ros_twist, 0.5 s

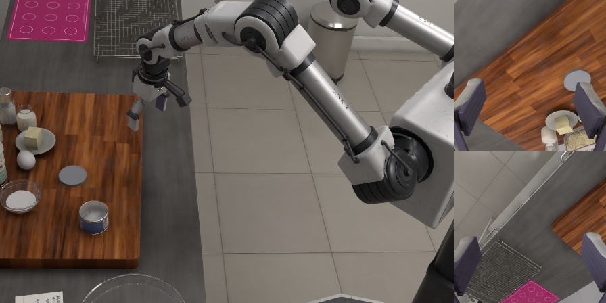R 649 27 444, 0 0 -100, 0 100 0, 96. L 639 333 242, 10 0 -100, -6 100 0, 86. Camera -208 1232 1317, 41 -60 -69, -77 -63 11

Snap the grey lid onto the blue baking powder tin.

right_twist: {linear: {x: 0.001, y: 0.000, z: 0.001}, angular: {x: 0.00, y: 0.00, z: 0.00}}
right_gripper: {position: 0.096}
left_twist: {linear: {x: 0.127, y: 0.136, z: -0.119}, angular: {x: 0.02, y: -0.19, z: 0.11}}
left_gripper: {position: 0.086}
